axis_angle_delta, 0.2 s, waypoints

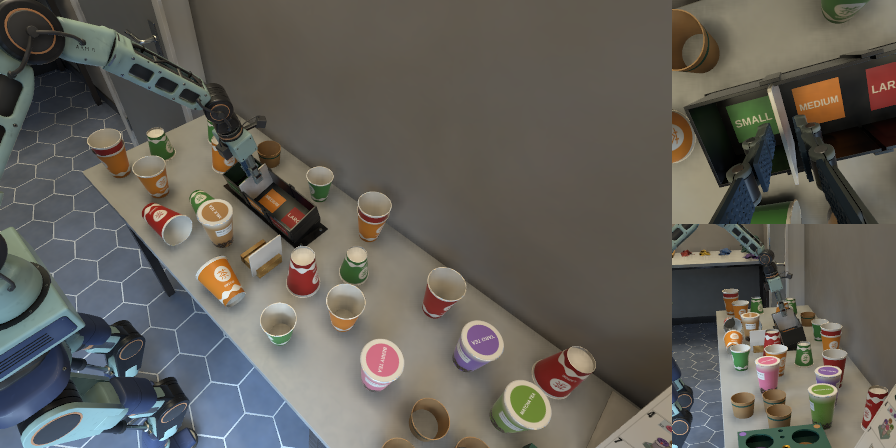R 637 48 118, 26 1 -96, 0 -100 -1, 24. Base. Camera 175 -659 915, 49 40 -78, 69 -72 6

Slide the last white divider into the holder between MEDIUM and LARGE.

position: -3.6 -4.9 4.0; rotation: 0.91 -0.35 0.22 0.1; gripper: 2.9
base: 0.0 0.0 0.0
